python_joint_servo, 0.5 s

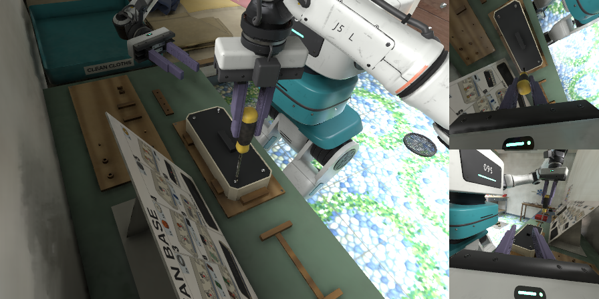R joints 73 69 -93 103 -8 69 74, 352 -124 145, -25 97 -7, 97 25 0, 44. L joints 112 43 -83 107 112 -106 -44, 395 181 213, 0 1 -100, -92 38 0, 29. Torso joints 275. Base. Camera 672 467 583, -42 -52 -74, -83 55 9
right.servo_j([1.282, 1.206, -1.628, 1.801, -0.141, 1.197, 1.285])
right.gripper.move(0.044)
left.servo_j([1.953, 0.752, -1.449, 1.873, 1.958, -1.850, -0.771])
left.gripper.move(0.029)
torso.move(0.275)
base.move(0.000, 0.000, 0.000)

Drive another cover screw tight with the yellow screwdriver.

right.servo_j([1.283, 1.205, -1.628, 1.800, -0.141, 1.197, 1.286])
left.servo_j([1.901, 0.749, -1.397, 1.871, 1.933, -1.878, -1.137])
left.gripper.move(0.000)
